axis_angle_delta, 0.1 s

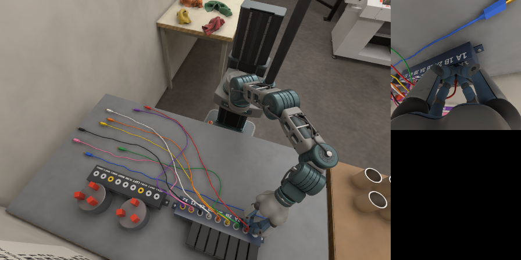R 752 266 72, 49 -25 -83, 84 38 38, 7, tips 0 -10 159, 11 0 158, 0 16 159, -15 0 159. Base. Camera 929 117 806, -52 -22 -83, -42 91 2

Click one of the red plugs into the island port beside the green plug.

position: -0.2 0.1 0.0; rotation: 0.16 0.99 0.04 0.7; gripper: 0.0; thumb: 0.0 0.7 -0.5; index: -1.1 0.0 -0.7; middle: 0.0 -1.5 -0.8; ring: 1.5 0.0 -0.8
base: 0.0 0.0 0.0
